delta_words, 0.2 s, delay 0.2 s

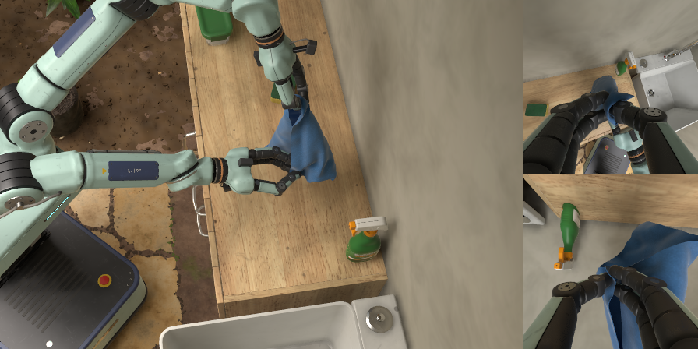R 89 1448 723, 92 36 17, -18 -1 98, 0, tips 0 -8 177, 15 6 179, -15 6 179. L 88 1236 785, 33 91 -25, -8 -24 -97, 0, tips 0 2 174, 15 -11 178, -15 -10 175. Camera 2509, 1 90 44, 100 -1 0

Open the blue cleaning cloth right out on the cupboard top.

R left 14 up 4 away 1 tipaway 1 tipleft 3t500531481i500475487m500476486 L right 3 down 7 away 5 tipaway 3 cw 8 tipright 2t500476485i500524488m500514493
